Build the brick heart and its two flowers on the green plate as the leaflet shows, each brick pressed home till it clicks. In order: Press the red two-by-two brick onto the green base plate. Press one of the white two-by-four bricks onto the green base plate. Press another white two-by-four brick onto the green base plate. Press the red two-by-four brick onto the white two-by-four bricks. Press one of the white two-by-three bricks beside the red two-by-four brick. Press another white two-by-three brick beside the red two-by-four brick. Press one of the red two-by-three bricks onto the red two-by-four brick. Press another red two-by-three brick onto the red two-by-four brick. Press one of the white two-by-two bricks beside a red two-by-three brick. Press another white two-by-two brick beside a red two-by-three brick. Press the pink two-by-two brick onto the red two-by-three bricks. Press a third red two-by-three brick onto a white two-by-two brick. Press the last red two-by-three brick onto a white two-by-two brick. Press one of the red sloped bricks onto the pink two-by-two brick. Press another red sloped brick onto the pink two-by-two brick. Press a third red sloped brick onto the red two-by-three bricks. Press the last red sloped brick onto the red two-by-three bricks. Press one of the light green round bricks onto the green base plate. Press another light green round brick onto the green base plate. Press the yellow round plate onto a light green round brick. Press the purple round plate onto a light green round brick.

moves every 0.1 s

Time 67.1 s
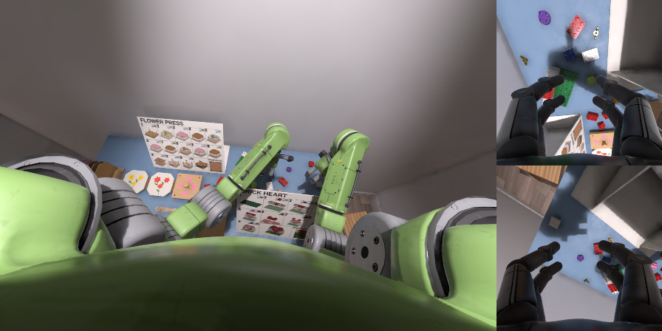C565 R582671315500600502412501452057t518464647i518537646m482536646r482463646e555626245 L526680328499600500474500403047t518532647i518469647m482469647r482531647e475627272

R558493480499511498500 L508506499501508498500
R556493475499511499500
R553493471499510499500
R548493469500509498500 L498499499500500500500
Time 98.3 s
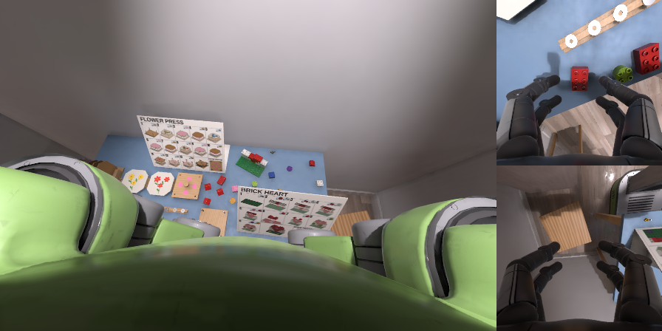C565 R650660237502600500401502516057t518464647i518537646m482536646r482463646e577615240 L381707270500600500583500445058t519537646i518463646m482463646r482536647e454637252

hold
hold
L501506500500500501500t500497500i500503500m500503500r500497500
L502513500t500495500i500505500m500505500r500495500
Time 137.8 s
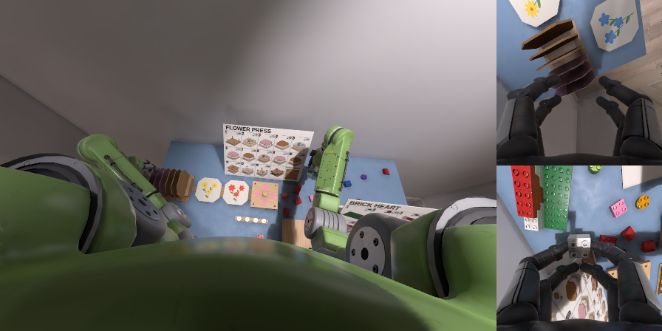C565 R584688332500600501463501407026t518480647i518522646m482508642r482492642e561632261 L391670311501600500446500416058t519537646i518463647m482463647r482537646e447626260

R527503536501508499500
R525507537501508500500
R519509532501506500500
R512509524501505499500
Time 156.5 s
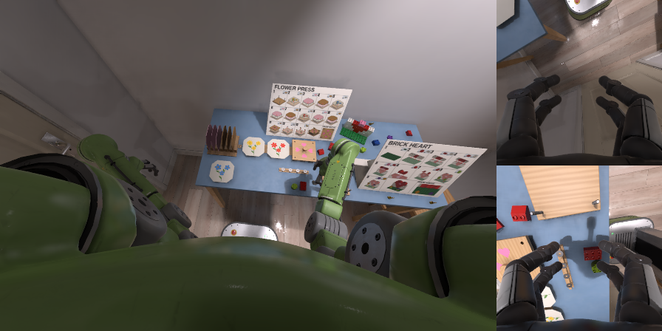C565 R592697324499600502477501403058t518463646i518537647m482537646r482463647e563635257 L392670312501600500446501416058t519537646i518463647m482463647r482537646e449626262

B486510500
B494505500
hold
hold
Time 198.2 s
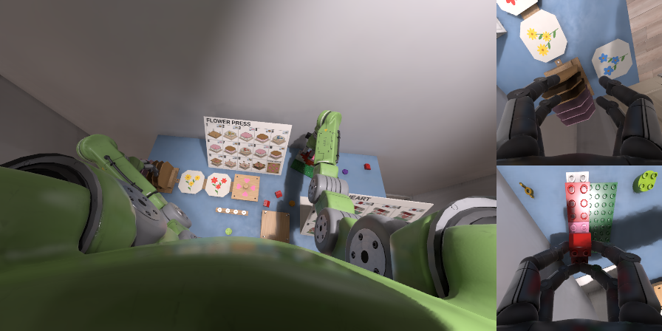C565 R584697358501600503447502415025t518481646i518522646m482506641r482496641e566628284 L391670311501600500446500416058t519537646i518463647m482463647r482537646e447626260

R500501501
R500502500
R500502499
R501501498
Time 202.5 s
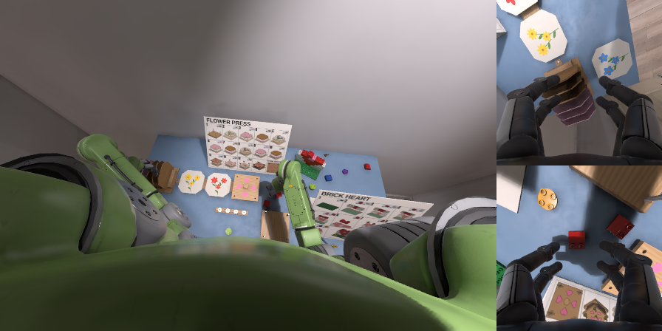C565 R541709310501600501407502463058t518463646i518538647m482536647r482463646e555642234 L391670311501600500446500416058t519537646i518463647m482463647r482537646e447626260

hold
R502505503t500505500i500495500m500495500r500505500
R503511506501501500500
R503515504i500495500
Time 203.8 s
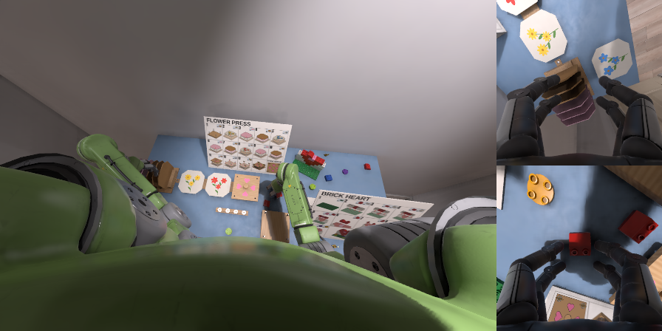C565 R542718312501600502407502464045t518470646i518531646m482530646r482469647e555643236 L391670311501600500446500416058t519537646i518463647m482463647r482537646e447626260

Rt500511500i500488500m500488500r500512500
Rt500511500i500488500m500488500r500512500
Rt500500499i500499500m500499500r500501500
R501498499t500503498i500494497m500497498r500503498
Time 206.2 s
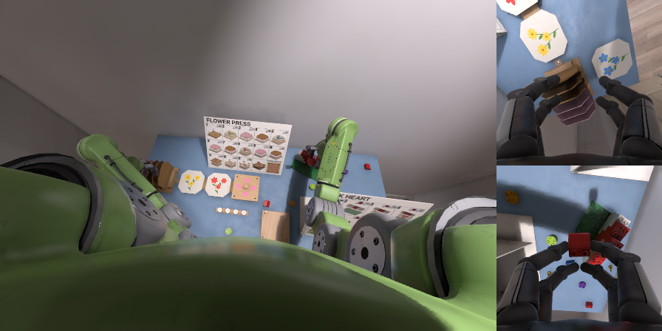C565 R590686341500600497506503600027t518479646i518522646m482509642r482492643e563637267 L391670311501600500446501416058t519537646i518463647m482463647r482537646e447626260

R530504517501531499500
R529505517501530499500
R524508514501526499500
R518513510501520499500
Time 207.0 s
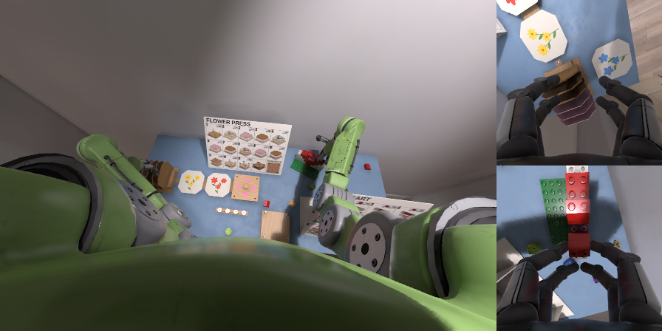C565 R603695348499600497552503585027t518479646i518522646m482509642r482492643e571634277 L391670311501600500446500416058t519537646i518463647m482463647r482537646e447626259

hold
hold
R496501502500500498500t500511496i500483494m500496498r500504498
R492502505500500497500t500519493i500471488m500486493r500514493
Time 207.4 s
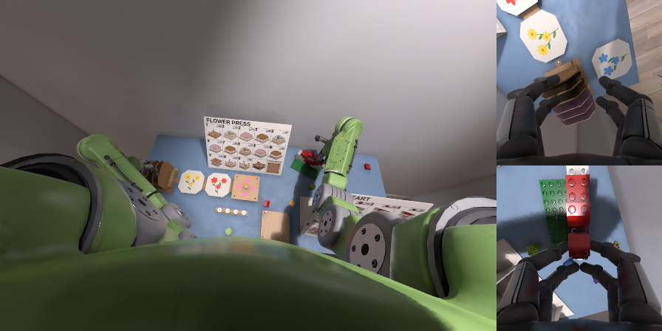C565 R602695349501600497552502585026t518479646i518521646m482507642r482493642e570634277 L391670311501600500446500416058t519537646i518463647m482463647r482537646e447626260

R493502504t500525489i500464482m500479488r500520488
R496501502500500499500r500519489
R498501500t500527488i500463481m500480489r500520488
hold
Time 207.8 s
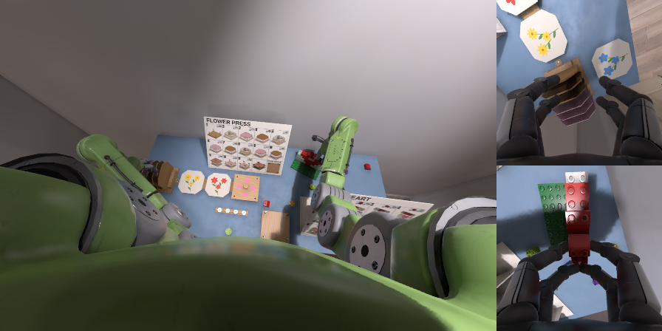C565 R601696350503600497552501585025t518480646i518521646m482505641r482495641e569634278 L391670311501600500446500416058t519537646i518463647m482463647r482537646e447626259

R500501498
R500501499
hold
hold
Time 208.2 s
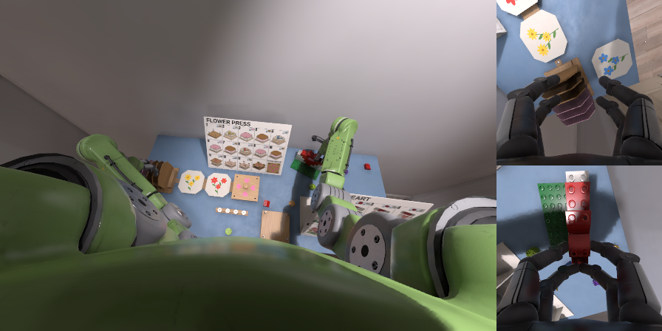C565 R601697350503600497552501585025t518480646i518521646m482505641r482495641e569634278 L391670311501600500446500416058t519537646i518463647m482463647r482537646e447626259

hold
R500499499499500499500
R500499499498500498500
hold
R500500498
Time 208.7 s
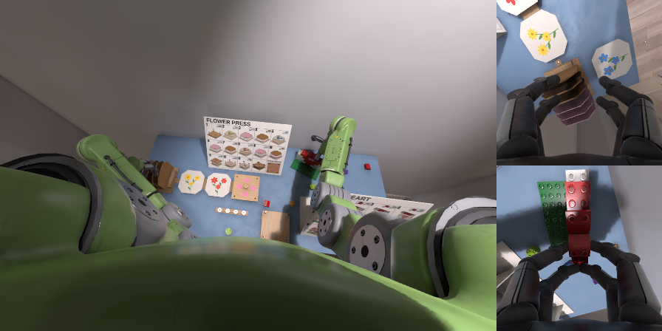C565 R601697350504600495552502585025t518480646i518521646m482505641r482495641e569634279 L391670311501600500446500416058t519537646i518463647m482463647r482537646e447626259

R501500498
R501500499
hold
R499501500
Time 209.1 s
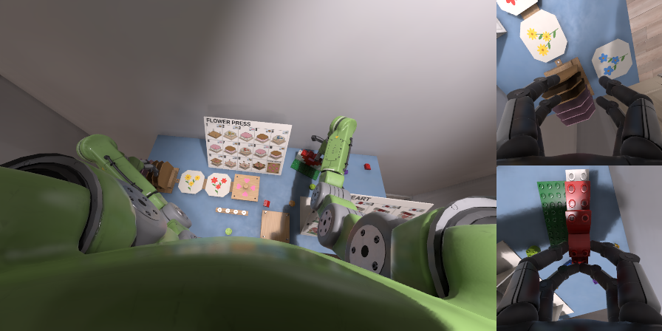C565 R601697350504600496552502585025t518480646i518521646m482505641r482495641e569634279 L391670311501600500446500416058t519537646i518463647m482463647r482537646e447626260

hold
hold
R500502499
R500503499
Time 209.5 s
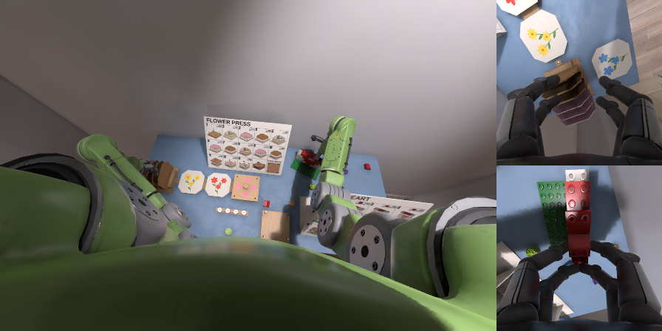C565 R601697351504600496552502585025t518480646i518521646m482505641r482495641e569634279 L391670311501600500446500416058t519537646i518463647m482463647r482537646e447626260

R500505499
R500507499
R500508499
R500508499
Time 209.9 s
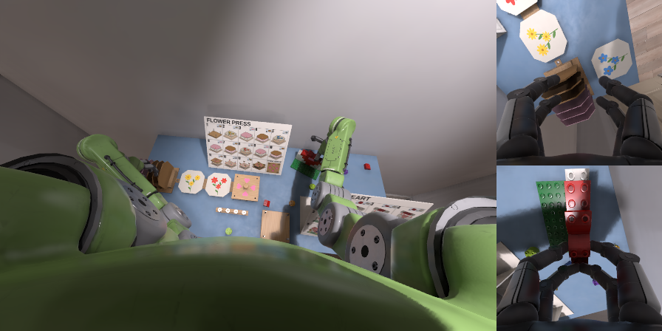C565 R601698351504600496552501585025t518480646i518521646m482505641r482495641e569633280 L391670311501600500446501416058t519537646i518463647m482463647r482537646e447626260

hold
hold
R500506499t500514495i500480493m500490495r500511495
R500504498t500499500i500499500m500499500r500501500
R500503498i500501500m500501500r500499500
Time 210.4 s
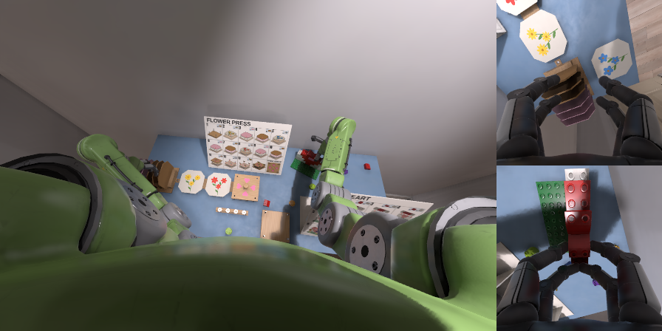C565 R601698351504600496552501585026t518479646i518522646m482506641r482494642e569634280 L391670311501600500446501416058t519537646i518463647m482463647r482537646e447626260

R500502498t500499500i500501500m500501500r500499500
Rt500498500i500501500m500501500r500499500
R500497499t500498500i500501500m500502500r500498500
R499488499t500491500i500508500m500515502r500485502
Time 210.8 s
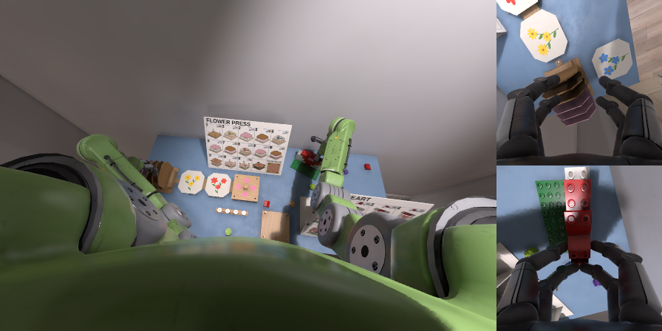C565 R601698350504600495552502585031t518477646i518524646m482508642r482492642e569634279 L391670311501600500446500416058t519537646i518463647m482463647r482537646e447626259

R500478499500499500500t500486500i500513500m500524504r500476504
R506471499500492502500i500512500m500524504r500476504
R513469499501485504500i500507500m500516502r500484502
R522480498500482503500m500508501
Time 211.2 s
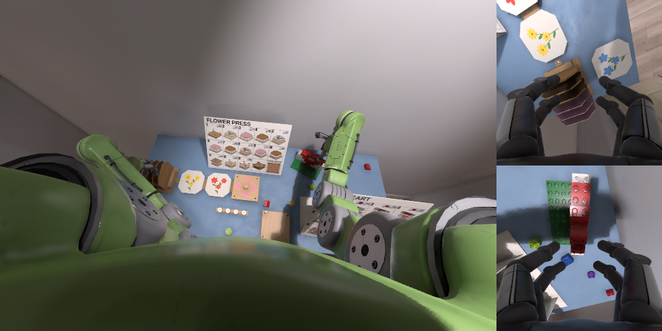C565 R602689351503600496545502589056t518464646i518536646m482531646r482469646e571632279 L391670311501600500446500416058t519537646i518463647m482463647r482537646e447626260

R529496497500482502500m500504500r500496500
R525508498500484502500
R516513498500488501500
R507509498
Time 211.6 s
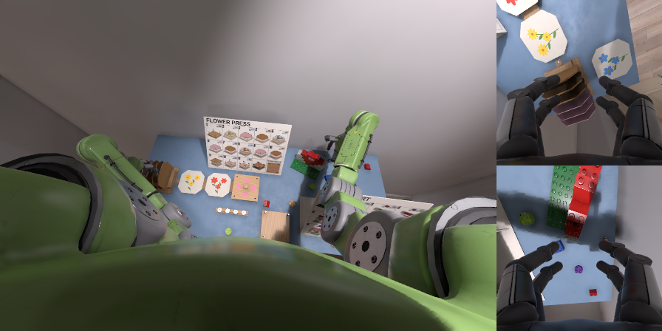C565 R612689350500600497519503598058t518463646i518537646m482536646r482464646e575630281 L391670311501600500446500416058t519537646i518463647m482463647r482537646e446626259

hold
hold
hold
hold
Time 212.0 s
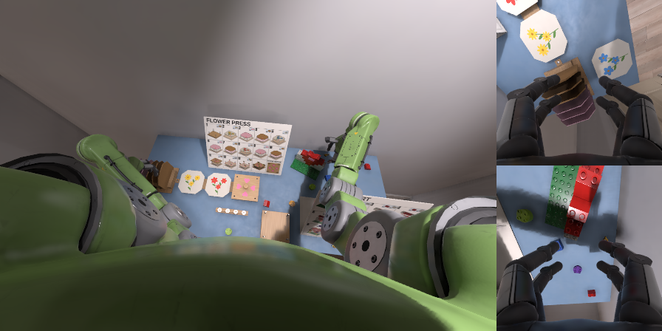C565 R613690350500600497519503598058t518463646i518537646m482537646r482464646e576630281 L391670311501600500446500416058t519537646i518463647m482463647r482537646e447626259

R500500499500499500500 B500497500
B501490500
R501500499500500500500 B502479500
B503468500
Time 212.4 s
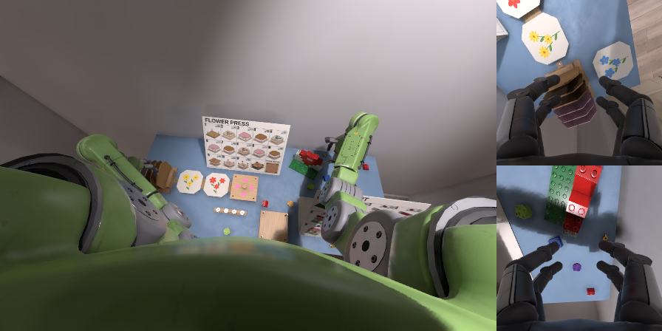C565 R614689350501600497518503598058t518463646i518537646m482537646r482464646e578630281 L392670311502600500446501416058t519537646i518463647m482463647r482537646e449626259

B503459500
B504451499
B504446499
B504442500
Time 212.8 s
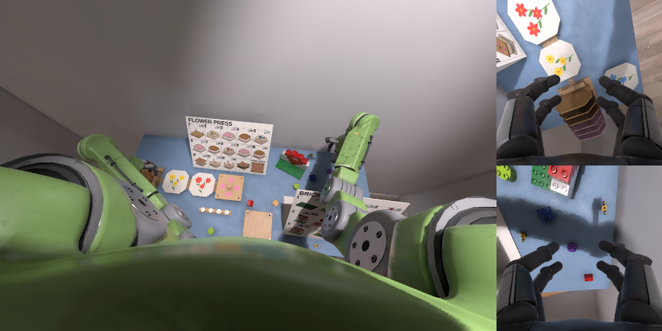C565 R613690350500600497518503598058t518463646i518537646m482537646r482464646e576630281 L392669311501600500446500416058t519537646i518463647m482463647r482537646e447626259

B504442500
B505443500
B505446500
B504451500
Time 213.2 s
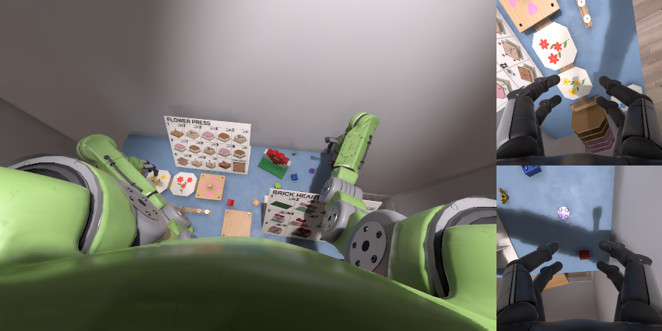C565 R613690350500600497518503598058t518463646i518537646m482537646r482464646e575630281 L391669311501600500446500416058t519537646i518463647m482463647r482537646e446626260

B503459500
B502469500
B501479500
B501490499
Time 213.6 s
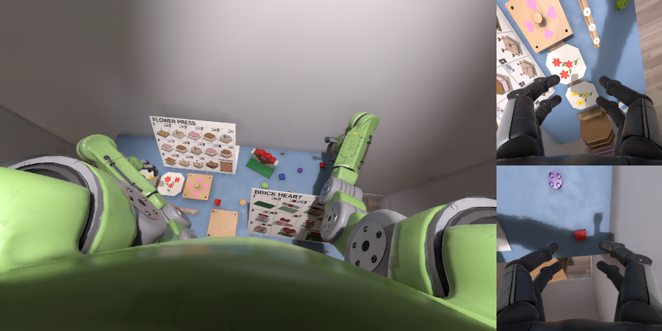C565 R611690350500600497518503598058t518463646i518537646m482537646r482464646e573630281 L390669311500600500446500416058t519537646i518463647m482463647r482537646e444626259

hold
hold
hold
hold
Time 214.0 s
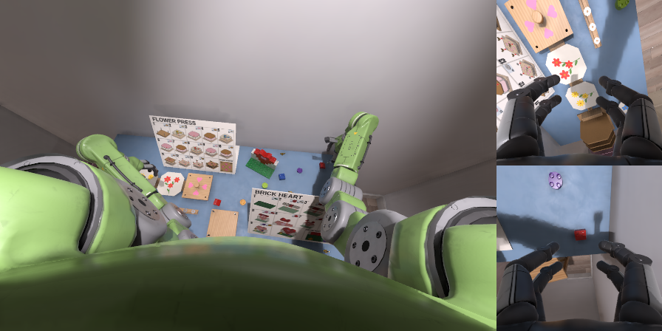C565 R613690350501600497518503598058t518463646i518537646m482537646r482464646e577630281 L392670311501600500446501416058t519537646i518463647m482463647r482537646e448626259

hold
hold
R501499499
hold
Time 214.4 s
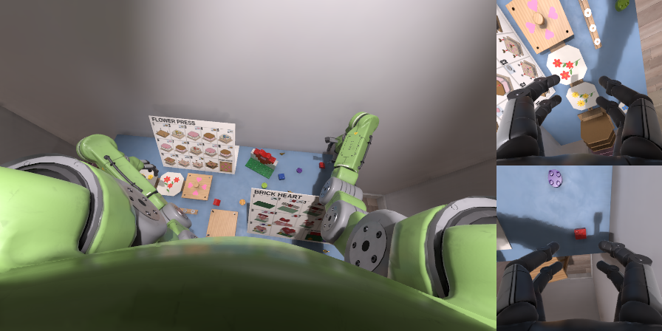C565 R613690350500600497518503598058t518463646i518537646m482537646r482464646e575630281 L391669311501600500446500416058t519537646i518463647m482463647r482537646e446626260

hold
R502510499500498500500t500501500i500499500m500499500r500501500
R505522498500497500500t500505500i500495500m500495500r500505500
R507530498501496500500
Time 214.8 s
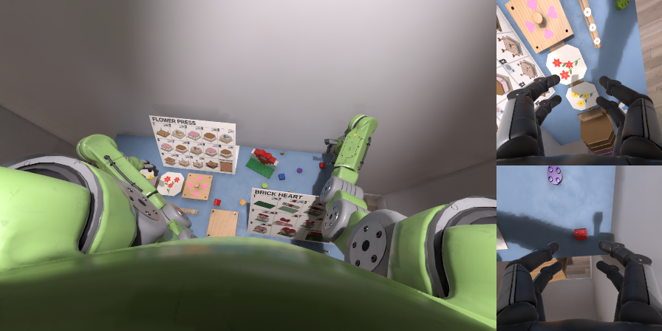C565 R614694350500600496516503599055t518464646i518536646m482535646r482465646e577630282 L391670311501600500446500416058t519537646i518463647m482463647r482537646e447626259

R507533499501495500500t501500500i500499500m500499500r500501500
R507527499501496500500t500506499i500490498m500491498r500509498
R506518499501497500500t500502500i500498500m500499500r500501500
R504508499t500505499i500493499m500493499r500507499
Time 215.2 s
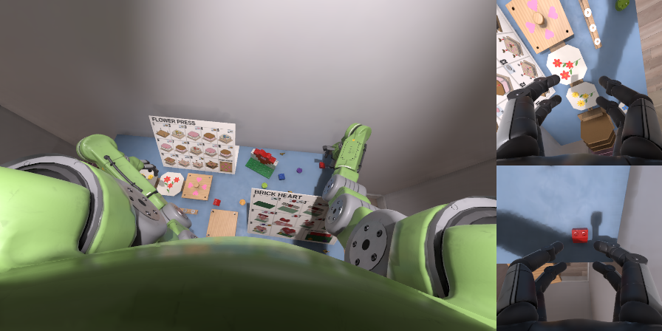C565 R616706350500600497510503599044t518469646i518529646m482529645r482471646e578629283 L391670311501600500446500416058t519537646i518463647m482463647r482537646e446626259

Rt500499501i500503501m500503501r500497501
R499500498
Rt500498501
hold
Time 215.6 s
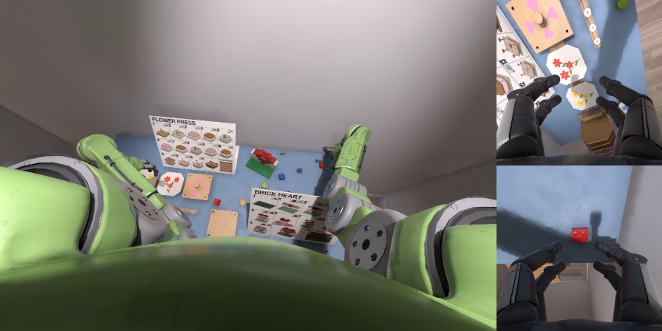C565 R617707350500600497509503600046t518469647i518531647m482531646r482469646e579629283 L391670311501600500446500416058t519537646i518463647m482463647r482537646e447626259

R500499499
R500502500
R499509500501500499500
R499515500
R499519500
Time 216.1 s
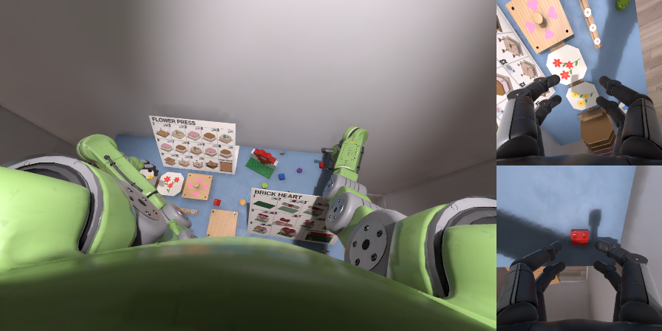C565 R617711350501600498509502600047t518469647i518531647m482531646r482469646e579629284 L391670311501600500446500416058t519537646i518463647m482463647r482537646e447626259

R499519500
R499515499
R499509499
hold
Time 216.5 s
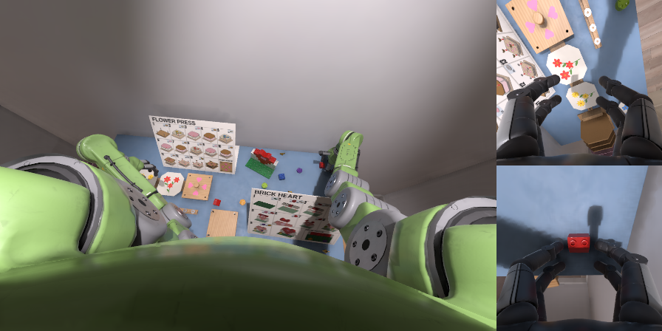C565 R617718350501600498509502600047t518469647i518531647m482531646r482469646e580627286 L391670311501600500446500416058t519537646i518463647m482463647r482537646e446626259

hold
hold
hold
R501500499t500503500i500497500m500498500r500502500
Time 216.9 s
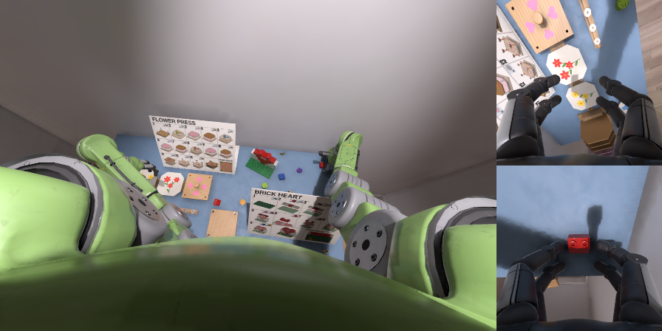C565 R617718350501600498509502600046t518469647i518531647m482531646r482469646e580627286 L391670311501600500446500416058t519537646i518463647m482463647r482537646e447626259

R501501499t500509500i500492500m500492500r500508500
R500500499499500500500t500512500i500488500m500489500r500512500
R500499500t500512500i500488500m500489500r500512500
R500499500t500505500i500489500m500489500r500512500
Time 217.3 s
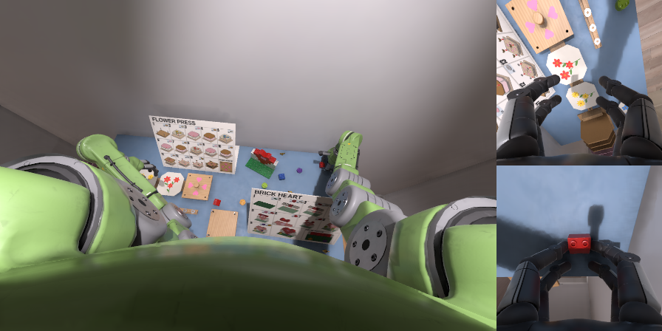C565 R617719350501600497509503600028t518479648i518523648m482520646r482481647e580626287 L391670311501600500446500416058t519537646i518463647m482463647r482537646e447626259

R500497499t500503498i500496498m500499499r500501499
R500486499t500506497i500491496m500496498r500503498
R502474499500501500500t500511496i500487494m500493496r500507496
R510468495500505500500t500510497
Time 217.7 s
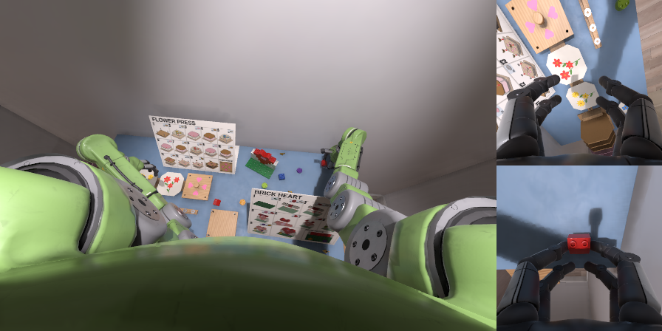C565 R618711350501600497511502599027t518479647i518522646m482513644r482487644e579628285 L391670311501600500446500416058t519537646i518463647m482463647r482537646e446626259

R519466491500509500500t500511497i500485496m500494498r500507498
R527458489500512501500r500503499
R533452488500514501500
R536453485499515500500
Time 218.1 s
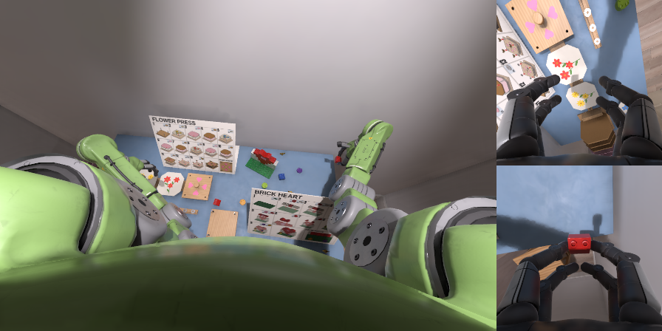C565 R628695346500600498526501596026t518480647i518522647m482509642r482492642e583628282 L391670311501600500446500416058t519537646i518463647m482463647r482537646e447626259

R535457484499514500500
R531469486499512500500
R525481488499509500500
R514491493
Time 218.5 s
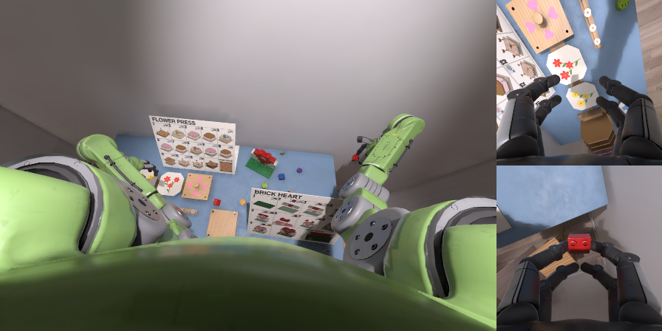C565 R642681340500600498544502590026t518480647i518522647m482509642r482492642e590624281 L391670311501600500446500416058t519537646i518463647m482463647r482537646e446626260

hold
hold
hold
hold
hold
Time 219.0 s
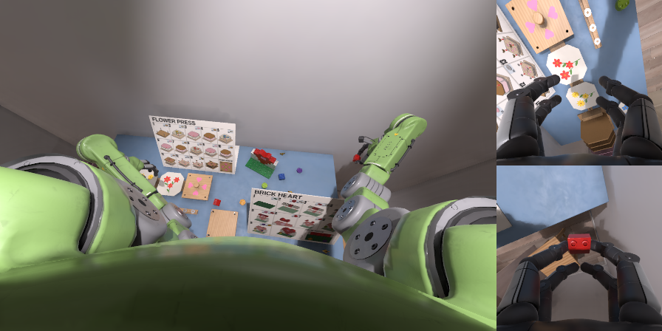C565 R643681340500600497544503590026t518480647i518522647m482509642r482492642e590623281 L391670311501600500446500416058t519537646i518463647m482463647r482537646e446626259

hold
R499498498
hold
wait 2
B500502500
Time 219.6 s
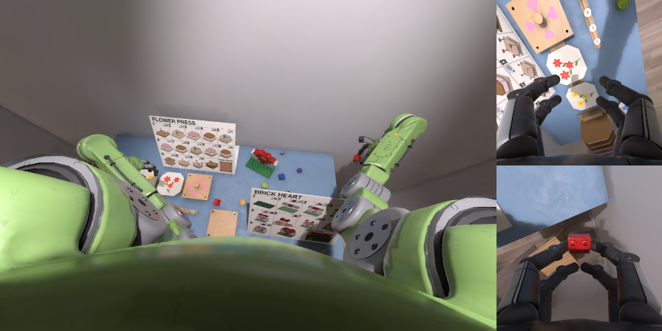C565 R643681340500600497544503590026t518480647i518522647m482509642r482492642e590623281 L391670311501600500446500416058t519537646i518463647m482463647r482537646e446626259

B500507500
B500516500
B500525500
B500533500
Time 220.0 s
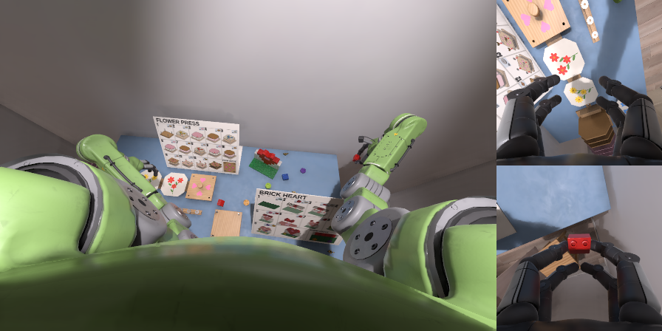C565 R641682340499600497544503590026t518480647i518522647m482509642r482492642e589623281 L390669311500600500446500416058t519537646i518463647m482463647r482537646e446626260

B500540500
B500546500
B500551500
B501556500
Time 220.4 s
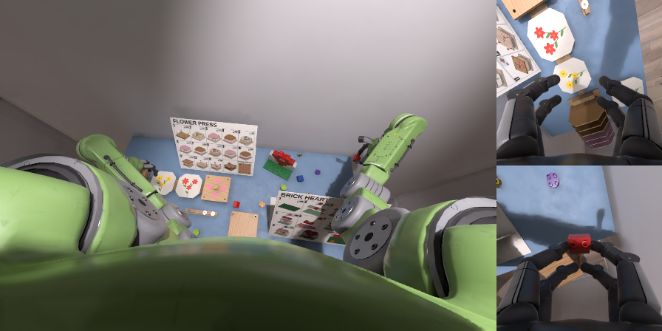C565 R642681340500600497544503590026t518480647i518522647m482509642r482492642e593623281 L391670311501600500446500416058t519537646i518463647m482463647r482537646e449626259

B501560499
B500562499
B500564500
R498498499 B500565500
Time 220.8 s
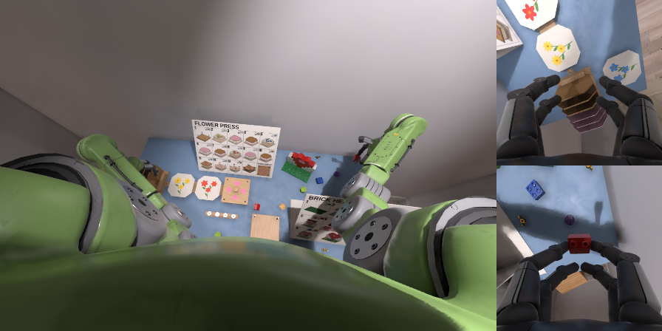C565 R643681340500600497544503590026t518480647i518522647m482509642r482492642e594623281 L391669311501600500446500416058t519537646i518463647m482463647r482537646e450626259

B500564500
B500562500
B501559500
B501555500
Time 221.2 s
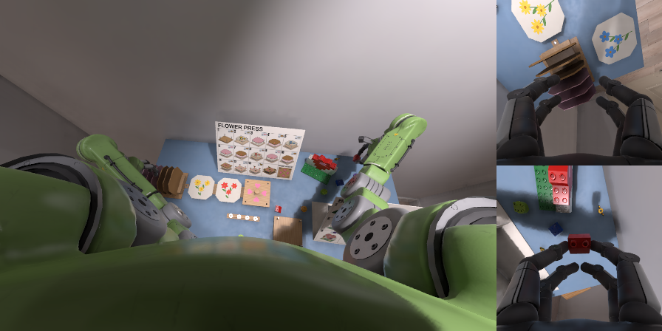C565 R643681340500600497544502590026t518480647i518522647m482509642r482492642e591623282 L392670311501600500446501416058t519537646i518463647m482463647r482537646e447626260

B500549500
B500544500
B500537500
B500530500
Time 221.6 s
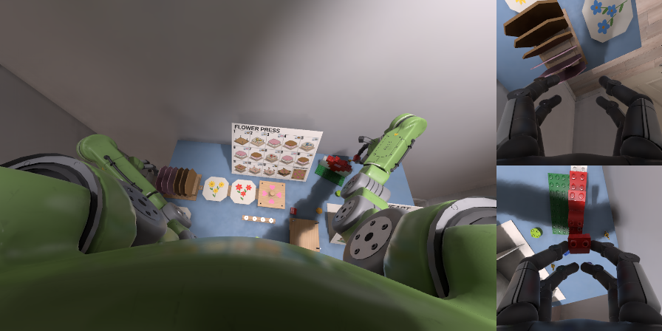C565 R643681340500600497544502590026t518480647i518522647m482509642r482492642e591623281 L392670311501600500446501416058t519537646i518463647m482463647r482537646e448626259

B500522500
B500513500
B500505500
hold
